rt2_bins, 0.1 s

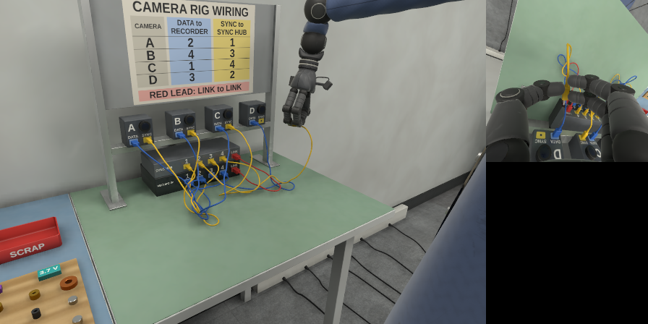R 820 -345 1015, -6 23 -97, -43 87 24, 3, tips 0 -15 159, 15 10 159, -15 12 160. Base. Camera 63 336 1296, 78 -50 -38, -53 -85 2

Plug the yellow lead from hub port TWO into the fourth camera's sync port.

0 142 131 126 129 130 107 255 128 128 128 128 128 128 128 128 128 128 128 128
